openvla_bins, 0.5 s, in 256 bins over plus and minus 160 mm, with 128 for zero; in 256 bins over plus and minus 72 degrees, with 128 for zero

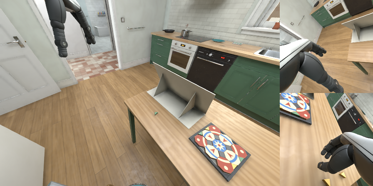R 627 366 311, -1 75 67, 15 -66 74, 20, tips 15 29 125, 24 64 125, 7 64 125. L -169 -134 261, 0 74 67, -19 66 -73, 96, tips 15 12 123, 21 -106 124, 4 -106 125. Base. Camera 542, 0 -75 -67

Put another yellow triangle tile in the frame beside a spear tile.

175 153 117 128 142 141 53 128 128 128 128 128 128 128 128 128 128 128 128 128 128 128 255 128 128 128 128 128 128 128 128 128 128 128 128
